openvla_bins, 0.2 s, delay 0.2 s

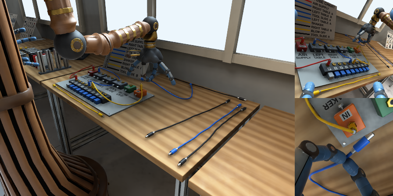R 13 -95 1118, 0 90 44, 53 -37 76, 0, tips 0 -9 166, 139 0 161, 1 10 166, -140 0 161. L -663 -279 1169, 98 -10 17, 4 -71 -70, 195, tips 0 110 179, 110 0 179, 0 -109 179, -109 0 179. Camera 505, 0 -90 -44

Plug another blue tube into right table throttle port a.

127 136 131 128 128 128 0 128 128 128 128 128 128 128 128 128 128 128 128 128 128 128 128 128 128 255 128 128 128 128 128 128 128 128 128 128 128 128
